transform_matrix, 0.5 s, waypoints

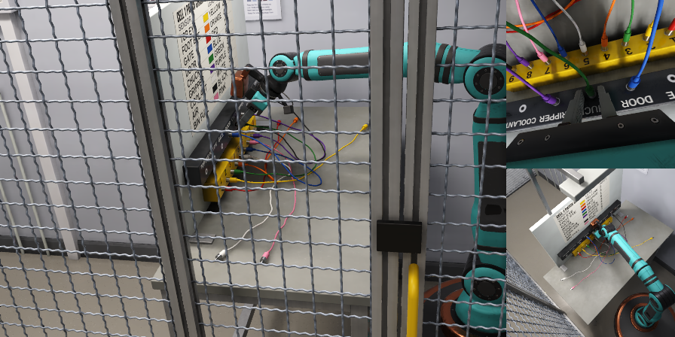R 788 128 180, 61 25 -75, -37 93 0, 27. Camera -253 1452 901, 54 -70 -47, -82 -57 -9
matrix: -0.695 -0.374 0.614 0.788 -0.279 0.927 0.248 0.128 -0.662 0.001 -0.749 0.180; gripper: 0.027

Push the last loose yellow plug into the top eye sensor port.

matrix: -0.733 -0.220 0.644 0.751 -0.164 0.975 0.147 0.086 -0.661 0.002 -0.751 0.211
